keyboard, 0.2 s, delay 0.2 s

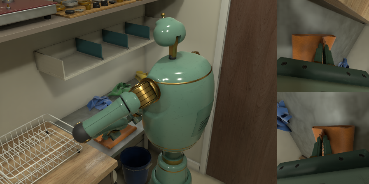R -84 1009 1461, -49 79 37, 62 62 -49, 6. L -208 1009 1305, -48 79 38, -62 -61 48, 5. Base. Camera 1919, 0 48 88, 100 1 0

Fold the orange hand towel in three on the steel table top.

R> d3 s3 x6 L> d3 s3 x5
